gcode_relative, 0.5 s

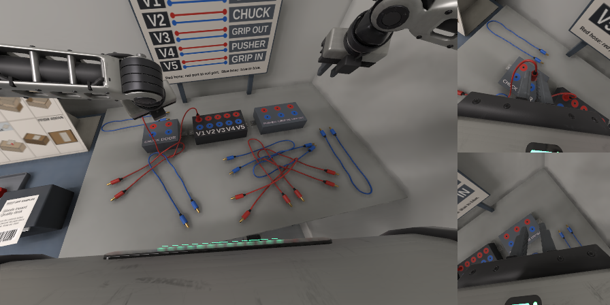R 509 -302 228, 55 -15 -82, -26 -97 0, 24. L 477 199 147, 55 34 -76, 53 -85 0, 12. Base. Head -3 57. Camera 110 -4 461, 54 -3 -84, -6 -100 0

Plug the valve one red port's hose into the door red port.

T2 G91 G1 X19.2 Y-6.9 Z-39.7 A7.9 B-12.2 C-22.6 S0.4
